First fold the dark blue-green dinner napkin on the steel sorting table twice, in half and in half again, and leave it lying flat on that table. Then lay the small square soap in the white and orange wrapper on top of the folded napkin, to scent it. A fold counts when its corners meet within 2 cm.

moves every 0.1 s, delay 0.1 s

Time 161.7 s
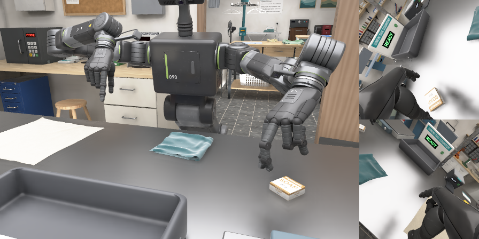C519 R440551467502600498488498401058t512502624i522605625m506544568r490541560l478541555e383520538 L552563379514598484586495551096t515512623i523396625m506395625r490460566l478461560e585542468

L500501501t500493501i500508500m500511500
L501503500t500491501i500510500m500512500
L501506499t500492501i501508499m500505500
L501508499t500494500i501502499m500504500e500501499
L502511498t500497500m500502500e500502499
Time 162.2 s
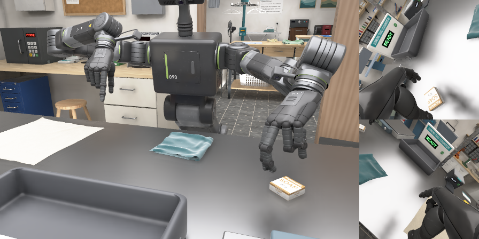C519 R440551467502600498488498401058t512502624i522605625m506544568r490541560l478541555e383520538 L552565379514598484586495551080t515502624i524408625m506406625r490460566l478461560e585542468

Re500498500 L503511498t500491501i500504501m500506500r500499498l501499499
L501512499t499499500i500501500m500501500r500500499l501500500
L501512500
L501511501r500500501
L500512502t500501500
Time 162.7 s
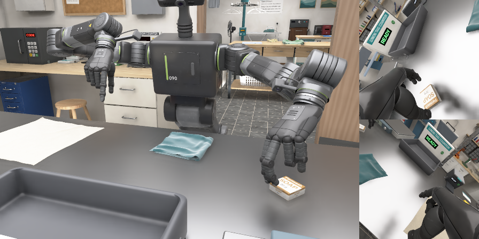C519 R440551467502600498488498401058t512502624i522605625m506544568r490541560l478541555e383519538 L553571378514598484586495551073t515497625i524409625m506409625r490460566l479461560e586545468

L500512502
L501511501
L501509501
L500505501
hold
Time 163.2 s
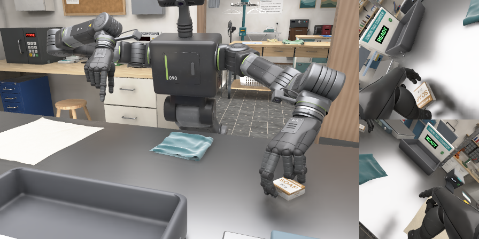C519 R440551467502600498488498401058t512502624i522605625m506544568r490541560l478541555e383519538 L553578378514598484586495551075t515498625i524409625m506408625r490460566l479461560e587548468

L499500501
hold
hold
hold
Lt500496500i500506500m500505500
hold
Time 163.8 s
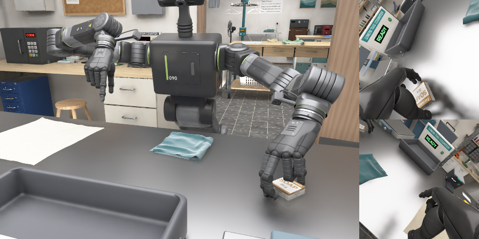C519 R440551467502600498488498401058t512502624i522605625m506544568r490541560l478541555e383519538 L553579378514598484586496551073t515497625i524410625m506410625r490460566l479461560e586549468

Lt500496500i500507500m500505500
Lt500496500i500506500m500505500
Lt500496500i500506500m500505500
Lt500496500i500506500m500505500
Lt500496500i500505500m500505500
